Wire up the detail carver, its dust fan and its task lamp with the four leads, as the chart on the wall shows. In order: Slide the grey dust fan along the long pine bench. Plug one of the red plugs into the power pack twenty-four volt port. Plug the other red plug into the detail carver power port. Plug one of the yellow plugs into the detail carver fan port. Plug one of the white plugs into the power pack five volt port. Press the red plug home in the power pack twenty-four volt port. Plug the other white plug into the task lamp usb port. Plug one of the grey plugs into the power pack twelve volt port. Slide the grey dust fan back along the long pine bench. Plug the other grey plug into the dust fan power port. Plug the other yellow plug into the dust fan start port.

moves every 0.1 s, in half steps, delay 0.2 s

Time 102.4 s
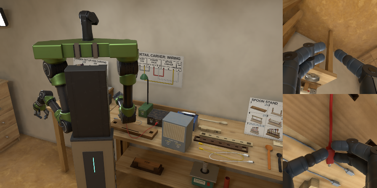C524 R471776730490600500405491469005t500489627i512511630m488512630e482718640 L313745686496595531401500486015t500517645i512484646m488484646e390715610

hold
hold
R512488497499504497500
R529478493500510496500
R550462489500516491500
R567454486498522488500
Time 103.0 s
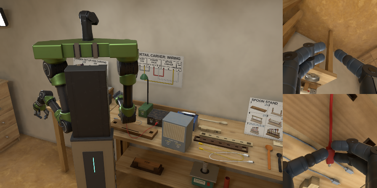C524 R472775729491600500405491470005t500489627i512511630m488512630e482718640 L313745686496595531401500486015t500517645i512484646m488484646e390715610

R581452483497526488500
R589456482497526488500
R594464480495526491500
R598470479495526496500
R601476478494528499500
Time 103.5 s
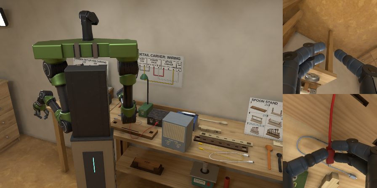C524 R487766727498600500401498486005t500489627i512511630m488512630e484718639 L314745686496595531401500486015t500517645i512484646m488484646e390715610

R603478479494528499500
R604480482494528499500
R604482482494528499500
R606484481494526499500
R606486481494526499500
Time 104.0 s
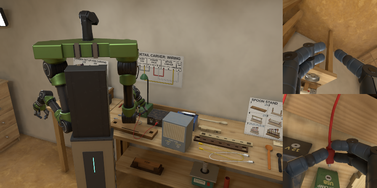C524 R507762723498600496400498505005t500489627i512511630m488512630e485718641 L314745686496595531401500486015t500517645i512484646m488484646e390715610

R606488481494526499500
R605492478494526499500
R605494478496520500500
R607498474496514500500
R609498475
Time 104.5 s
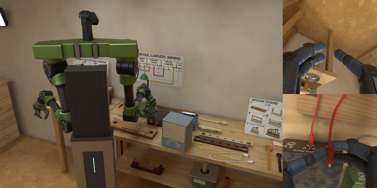C524 R526760719496600492402498521005t500489627i512511630m488512630e488718645 L314745686496595531401500486015t500517645i512484646m488484646e390715610

R609500475
R609500475
R607500474501500498500
R604500475
R601502474
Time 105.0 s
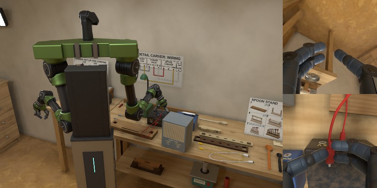C524 R548760715494599491404497527005t500489627i512511630m488512630e493717649 L314745686496595531401500486015t500517645i512484646m488484646e390715610

R595506476
R587516475
R578540477
R564564478
R544584484
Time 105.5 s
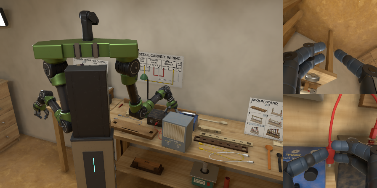C524 R569762709495599491404497527005t500489627i512511630m488512630e501715653 L314745686496595531401500486015t500517645i512484646m488484646e390715610

R522590490
R507582494
R499568497
R498544499
hold
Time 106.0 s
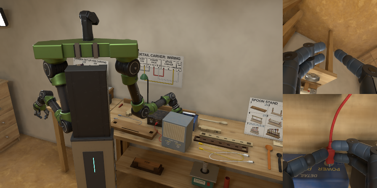C524 R577778707495599491404498527005t500489627i512511630m488512631e504714654 L314745686496595531401500486015t500517645i512484646m488484646e390715610

hold
hold
hold
hold
hold
hold
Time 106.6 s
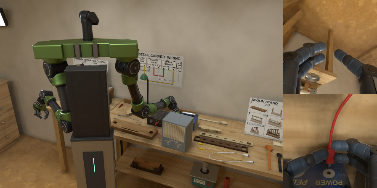C524 R577782707495599491404498527005t500489627i512511630m488512631e504714654 L314745686496595531401500486015t500517645i512484646m488484646e390715610

R496496498
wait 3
R502498501
R503498503500498500500
R506496507
R505496509
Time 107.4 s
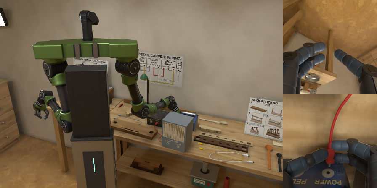C524 R577782707495599491404498527005t500489627i512511630m488512631e504714654 L314745686496595531401500486015t500517645i512484646m488484646e390715610

R505496509501498498500
R503498508
R502498505
hold
hold
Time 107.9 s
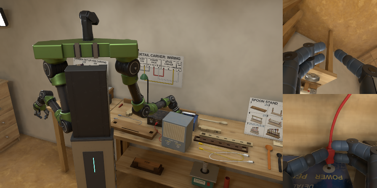C524 R578782709496600491403498526005t500489627i512511630m488512631e505713655 L314745686496595531401500486015t500517645i512484646m488484646e390715610

hold
R500498500
R502498501
R503498503
R504498506
R504498506
R503498508
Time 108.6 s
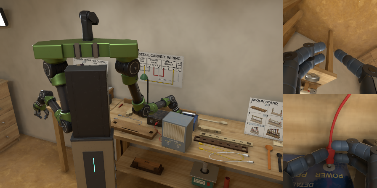C524 R578782710496600491403499526005t500489627i512511630m488512631e506713656 L314745686496595531401500486015t500517645i512484646m488484646e390715610

R503498508
R505498509
R504498511
R506498511
R505498513
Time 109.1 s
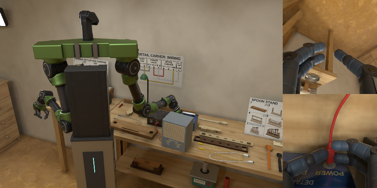C524 R579782711496599491403498526005t500489627i512511630m488512631e506712657 L314745686496595531401500486015t500517645i512484646m488484646e390715610

R507498514
R507498514
R507498514
hold
hold
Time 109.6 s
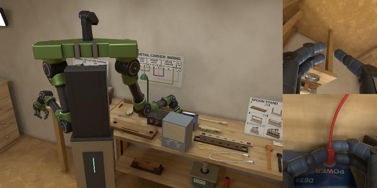C524 R579782712496599491403498526005t500489627i512511630m488512631e507712658 L314745686496595531401500486015t500517645i512484646m488484646e390715610

R503498508
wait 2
R502498505
R501498503
R500498500
R499498497
R499498497
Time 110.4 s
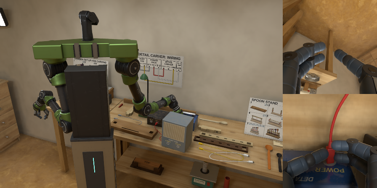C524 R579782712496600491403499526005t500489627i512511630m488512631e507712658 L314745686496595531401500486015t500517645i512484646m488484646e390715610

R500498496
hold
Ri500492495m500490495
hold
hold
hold
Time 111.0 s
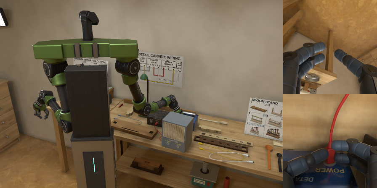C524 R579782712496600491403499526005t500489627i512511630m488512631e507712658 L314745686496595531401500486015t500517645i512484646m488484646e390715610

R500500500t500506497i500494497m500493497
Rt500502499i500498499m500497499
Rt500499500i500501500m500501500
Rt500498500i500502500m500502500
Rt500497500i500503500m500503500
Rt500496500i500505500m500504499
R500498500t500490501i500510500m500507499
Rt500489502i500510500
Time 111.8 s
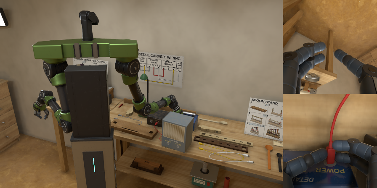C524 R579782712496600491403499526011t500487627i512513630m488515631e507712658 L314745686496595531401500486015t500517645i512484646m488484646e390715610

Rt500489502i500505500
R501494498t500492502m500501500
R500480496
R500462491
R499440487503502499500t500499500
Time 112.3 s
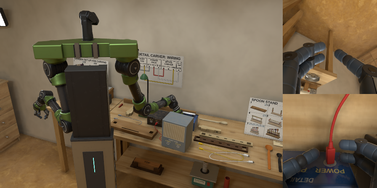C524 R579782712496600491404499526032t500473630i512522630m488521631e507712658 L314745686496595531401500486015t500517645i512484646m488484646e390715610

R504422480507504499500t500503500
R517412475510508498500t500505499
R532406472512510497500
R540406474511508496500t500503500
R541406476511502496500
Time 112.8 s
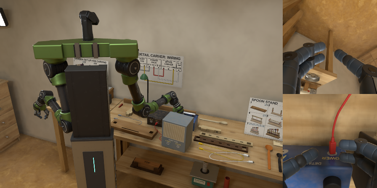C524 R581769710497600495404499529030t500475630i512522630m488521631e505713654 L314745686496595531401500486015t500517645i512484646m488484646e390715610

R537404481509494495500
R533402484508488497500
R532400486508484497500
R532398488507482499500
R532398488507482499500
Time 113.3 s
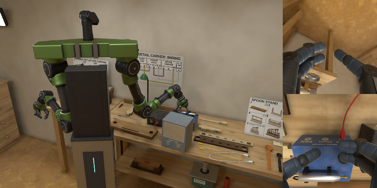C524 R589750706500600502404499527027t500477630i512522630m488521631e508713653 L314745686496595531401500486015t500517645i512484646m488484646e390715610

R529402489507482499500
R524414491507484499500
R517432492505486498500
R509456495
hold
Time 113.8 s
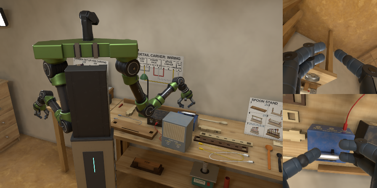C524 R595731704500600507401499515027t500477630i512522630m488521631e514711655 L314745686496595531401500486015t500517645i512484646m488484646e390715610

hold
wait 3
R496498498
hold
R494498499 B500499500
R492498499 B499498499
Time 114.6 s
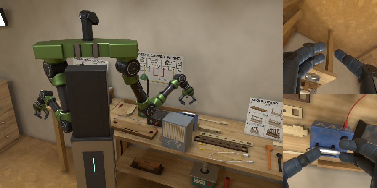C524 R596727704501600508401500513027t500477630i512522630m488521631e515710655 L314745686496595531401500486015t500517645i512484646m488484646e390715610

R491498500 B499497499
R491498500 B499497499
R489498504 B499497499
R487500505 B499496498
R484498506500498500500 B499496498
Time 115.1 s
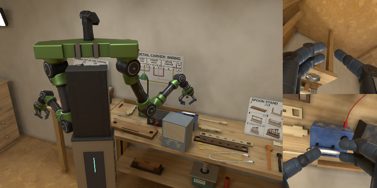C524 R596727704501600508401500513027t500477630i512522630m488521631e516711655 L315745686496595531401500487015t500517645i512484646m488484646e392715610

R482498505 B498495498
R482498507 B498495498
R480498506 B498494498
R479498508502498501500 B498494497
R477498512 B498493497
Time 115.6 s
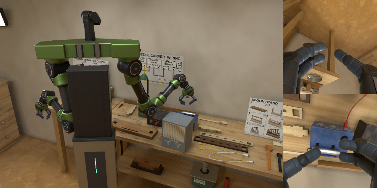C524 R596727704501600508401500513027t500477630i512522630m488521631e517711653 L318745686496595531401500487015t500517645i512484646m488484646e394715609

R475498513 B498493497
R473498512500498500500 B497493497
R471498511 B497492497
R468498512 B497491497
R469498515500498500500 B497491496
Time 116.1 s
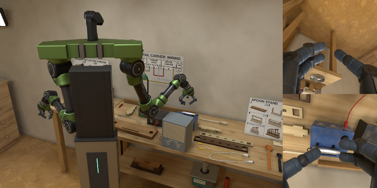C524 R596727704501600508401500513027t500477630i512522630m488521631e519712651 L323745687496595531401500489015t500517645i512484646m488484646e398715609

R469500517 B497491496
R467498516 B497490496
R464498517500498500500 B497490496
R462498518 B496490496
R462498518 B496489496
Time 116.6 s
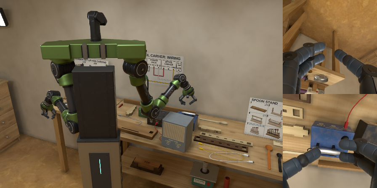C524 R596727703501600508401500513027t500477630i512522630m488521631e522713649 L329745687497595531401500490015t500517645i512484646m488484646e403715608

R459498519500496500500 B496488495
R461498520 B496488495
R460500522 B496488495
R457498523502498501500 B496488495
R453498523 B496487494
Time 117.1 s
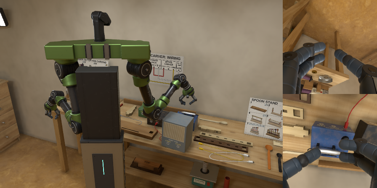C524 R597727703501600508401500513027t500477630i512522630m488521631e526713646 L336745686497595531400500492015t500517645i512484646m488484646e409715606

R453498523500496500500 B495487494
R453500523 B495486495
R453500523500496500500 B495486495
R452498525 B496486494
R452498525 B495486494
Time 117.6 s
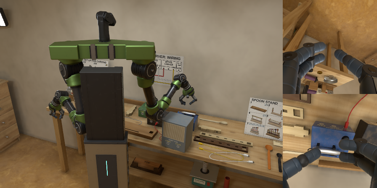C524 R597727703501600508401500513027t500477630i512522630m488521631e530714642 L345745686498595531400500494015t500517645i512484646m488484646e417715604

R449498526499496502500 B495485494
R447498527 B495485494
R447498527 B495485494
R447498527500496500500 B495485494
R447498527 B495484493
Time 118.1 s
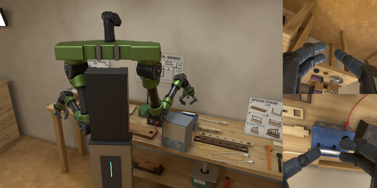C524 R597727703501600508401500513027t500477630i512522630m488521631e536714639 L355745686498595531400500496015t500517645i512484646m488484646e424715603

R444500528502496501500 B495484493
R444500528502496501500 B494484494
R444500528 B494484494
R444498528500496500500 B494484493
R442498529 B495484493
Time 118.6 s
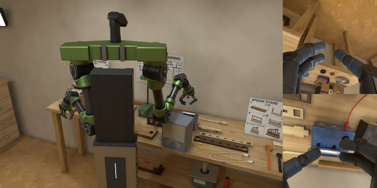C524 R597727703501600508401500513027t500477630i512522630m488521631e542715635 L365745685499595531400500498015t500517645i512484646m488484646e433715600

R443498532500496500500 B494483493
R443498532500496500500 B494483493
R443500532 B494483493
R442498529499496502500 B495483493
R441498531 B494483493
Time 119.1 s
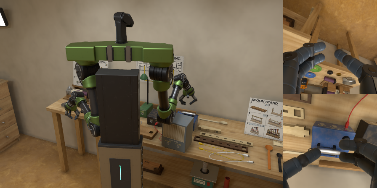C524 R597727703501600508401500513027t500477630i512522630m488521631e549714631 L376745684500595531400500501015t500517645i512484646m488484646e441715597

R441498531502496501500 B494483493
R441498531502496501500 B494483493
R441498531 B494483493
R441498531500496500500 B494483493
R441498531500496500500 B494482493
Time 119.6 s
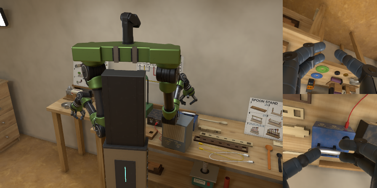C524 R597727703501600508401500513027t500477630i512522630m488521631e556714628 L387745683501595531400500503015t500517645i512484646m488484646e450715594

R441500531500496500500 B494482493
R441500531500496500500 B494483493
R441498531499496502500 B495483493
R441498531499496502500 B495483493
R440498533502496501500 B494483493
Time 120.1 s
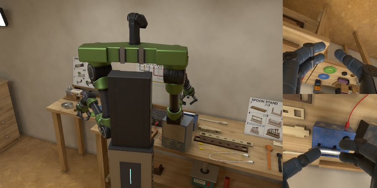C524 R597727703501600508401500513027t500477630i512522630m488521631e563713626 L398745681502595531400500506015t500517645i512484646m488484646e459715591

R441500531502496501500 B494483493
R442498529 B494483493
R442498529500496500500 B494484493
R443498530500496500500 B494484493
R443500530500496500500 B495483494
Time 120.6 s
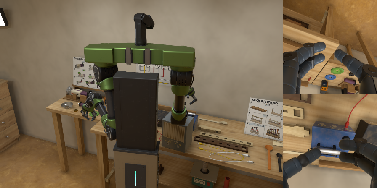C524 R597727703501600508401500514027t500477630i512522630m488521631e569711624 L409745679502595531400500509015t500517645i512484646m488484646e468715588

R443498530 B495483494
R445500531499496502500 B495484493
R446498529 B494484493
R446498529502496501500 B494484494
R445496526502496501500 B495485494
